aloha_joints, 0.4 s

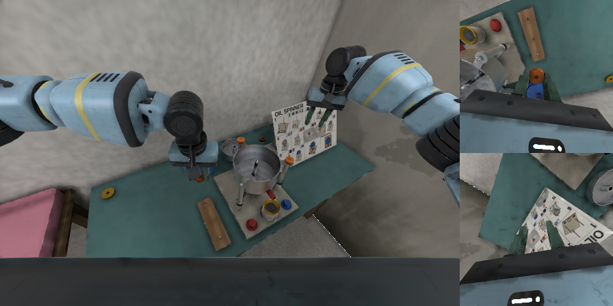R joints 106 33 -79 57 83 -98 39, 625 -321 283, 0 0 -100, 29 96 1, 38. L joints 120 28 -102 114 98 -80 82, 397 87 258, 0 1 -100, 3 100 1, 27. Torso joints 475. Base. Camera 146 0 634, 67 0 -74, 0 -100 0
[2.092, 0.493, -1.784, 1.996, 1.709, -1.403, 1.434, 0.25, 1.845, 0.583, -1.377, 0.987, 1.456, -1.703, 0.685, 0.35, 0.475, 0.000, 0.000, 0.000]

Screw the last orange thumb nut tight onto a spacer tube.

[2.075, 0.218, -1.747, 1.797, 1.740, -1.404, 1.511, 0.00, 1.845, 0.584, -1.377, 0.989, 1.456, -1.703, 0.686, 0.35, 0.475, 0.000, 0.000, 0.000]
